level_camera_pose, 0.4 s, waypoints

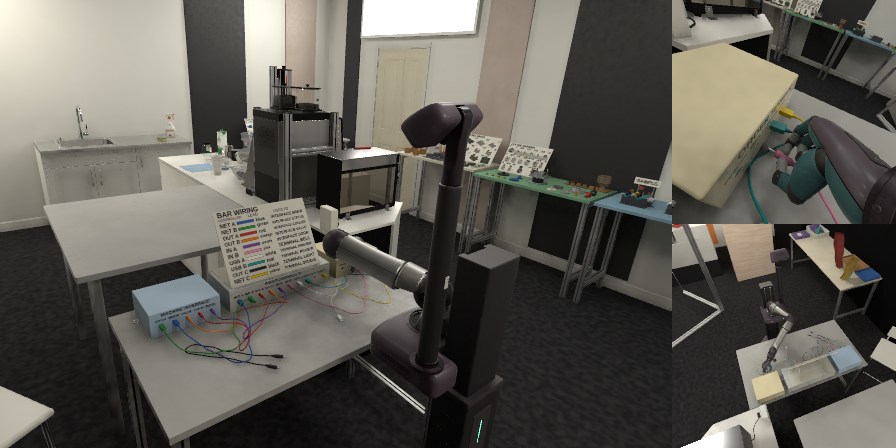R 131 865 1749, -25 93 26, 72 0 69, 0, tips 20 36 107, 19 55 108, 6 45 63, -10 43 56, -22 42 51. Base. Camera 901, 1 34 94, 100 -4 0
R533716687475593526572500569000t500500500i500500500m500500500r500500500l500500500 B500500500

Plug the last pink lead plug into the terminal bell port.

R532717689485598516572500569000t502523484i506479483
